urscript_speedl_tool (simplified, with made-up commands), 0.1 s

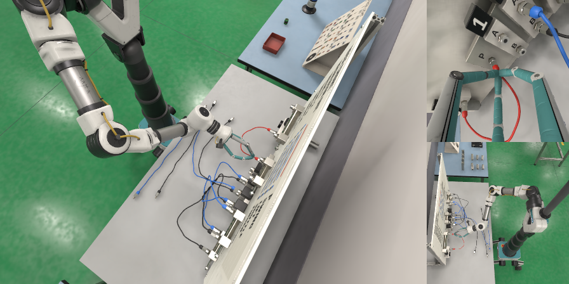R 187 920 330, 79 46 -40, -42 89 19, 0, tips 0 -2 197, 4 5 198, -6 4 197. Base. Camera 1038, 2 92 39, 100 -2 0

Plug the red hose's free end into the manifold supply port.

speedl(in_tool([0.000, 0.000, 0.000, 0.00, 0.00, 0.00]), a=5)
rq_move(229)
set_thumb([0.000, 0.000, 0.000])
set_index([0.000, 0.000, 0.000])
set_middle([0.000, 0.000, 0.000])
set_base([0.000, 0.000, 0.00])
